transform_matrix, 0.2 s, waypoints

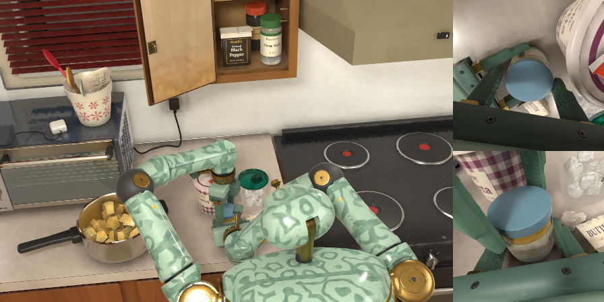R 517 151 23, 92 11 -38, 12 -99 0, 60. L 516 152 71, 0 0 -100, 88 -47 0, 70. Camera -713 206 1175, 81 -4 -59, -8 -100 -4
right matrix: 0.376 0.120 0.919 0.517 0.046 -0.993 0.111 0.151 0.925 0.001 -0.379 0.023; gripper: 0.060
left matrix: 0.470 0.883 0.000 0.516 0.883 -0.470 -0.003 0.152 -0.002 0.002 -1.000 0.071; gripper: 0.070

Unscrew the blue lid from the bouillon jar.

right matrix: 0.378 0.120 0.918 0.517 0.045 -0.993 0.112 0.151 0.925 -0.001 -0.381 0.022; gripper: 0.051
left matrix: 0.473 0.881 0.002 0.516 0.881 -0.473 -0.004 0.152 -0.002 0.003 -1.000 0.071
